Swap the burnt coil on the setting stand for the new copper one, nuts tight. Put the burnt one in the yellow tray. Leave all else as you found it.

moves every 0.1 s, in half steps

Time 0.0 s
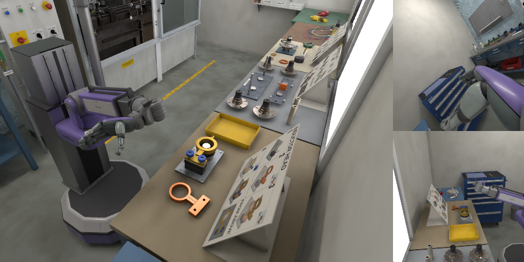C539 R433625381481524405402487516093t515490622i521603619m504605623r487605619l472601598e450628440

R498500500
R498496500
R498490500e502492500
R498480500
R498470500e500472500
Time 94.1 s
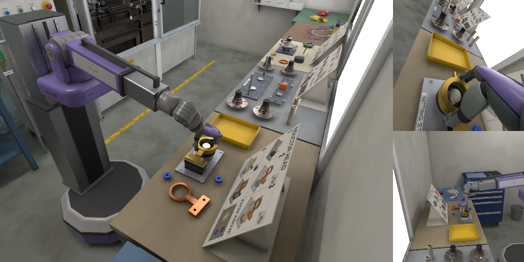C539 R516667433499600500587501548080t515502623i524597621m506596623r492530572l484530562e474613431

Rr500499496l500499496
Rr500499496
Ri498472502r500499496l500501498
Rr500500496
hold
Rr500500497l500501499
hold
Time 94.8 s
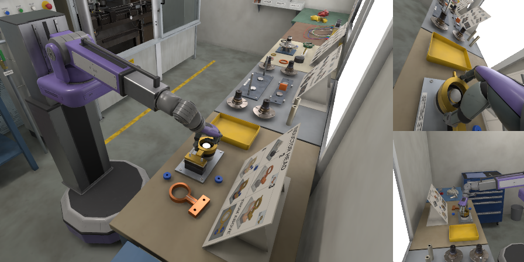C539 R516666433499600499587501549080t515502623i524598621m506596623r492528565l483531557e474613431

R498498502494500497500
R497494504488500496500t504558480r500501498
R497494504485500495500
R497492504485500495500
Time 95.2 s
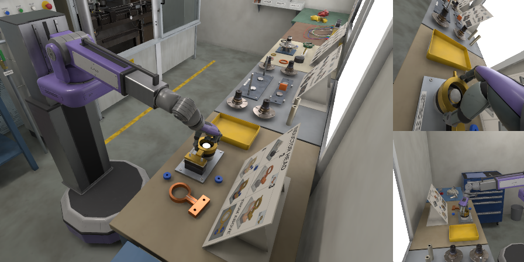C539 R516666433500600493587503548080t516502623i524598621m506596623r492529564l483531556e473612434

R497488504
R498484502
R498482500
R498480502498500500500
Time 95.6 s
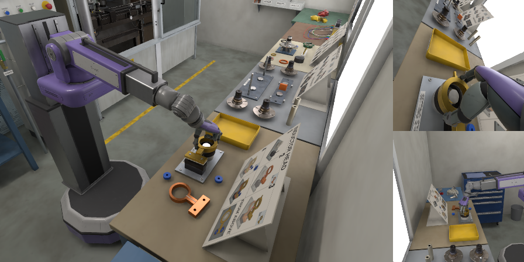C539 R516664433502599490587503548080t516502623i524598621m506596623r492529564l483531556e472611436

R496482501
R496482501t503558480
R498482500
R498482500
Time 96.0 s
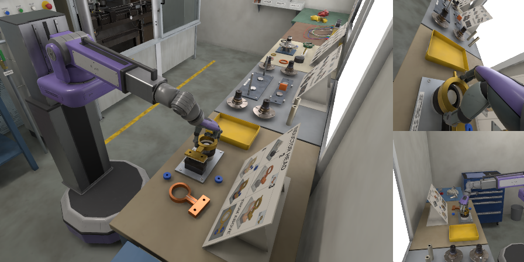C539 R516662433502599489587503549079t516502623i524598621m506596623r492529564l483531556e472609436

R498482500
R496478501
R498478502
R498480500t502557480
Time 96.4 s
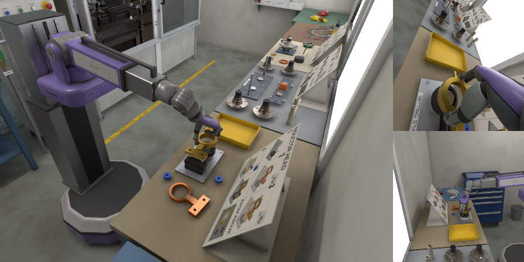C539 R516659433502599489587503548079t516502623i524598621m506596623r492529564l483531556e472606436

R498482500498500502500
R496484499
hold
R498492500
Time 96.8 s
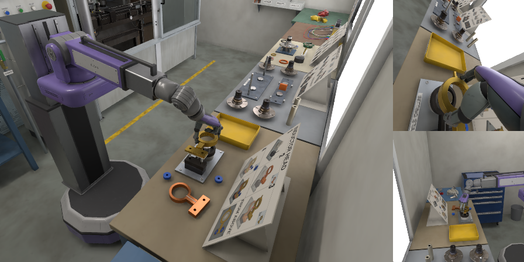C539 R516657433501599489587504548079t515502623i524598621m506596623r492529564l483531556e472604436

hold
hold
hold
R487478480499512494500
R477464456498524486500
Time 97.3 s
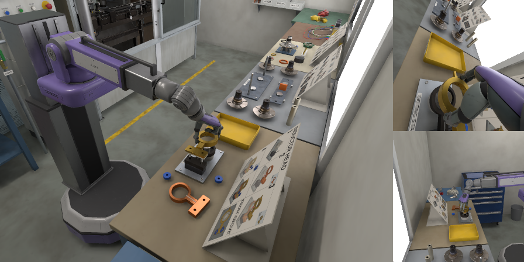C539 R516656432502599489589503546079t515502623i524598621m506596623r492529564l483531556e471604436

R462452425500540478500
R453452403501552472500
R448458388503560472500
R447468382504560476500
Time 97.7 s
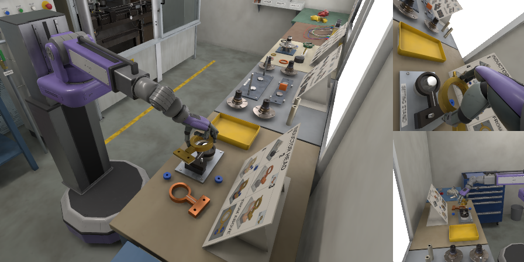C539 R509648415516598487598487516079t515502623i524597621m506596623r492529564l483531556e455601429

R446480377503562484500
R446490377504562488500
R448502378507562495500
R448512378508562499500
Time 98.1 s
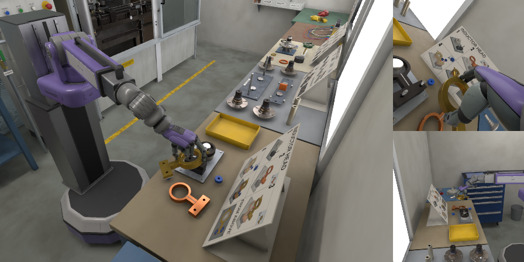C539 R499646390519597485594478474079t515502623i524597621m506596623r492529564l483531556e445602420

R449528382511558506500
R452540386514556511500
R455552393517552517500
R458560402517546521500
